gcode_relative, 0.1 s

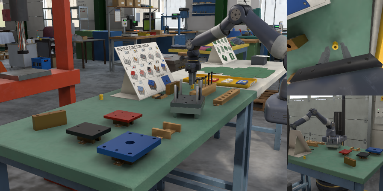R 635 -178 886, 0 0 -100, -1 -100 0, 38. Base. Camera -66 1542 1252, 50 -83 -23, -86 -51 -1

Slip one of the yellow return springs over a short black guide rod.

G91 G1 X-0.2 Y0.1 Z-2.5
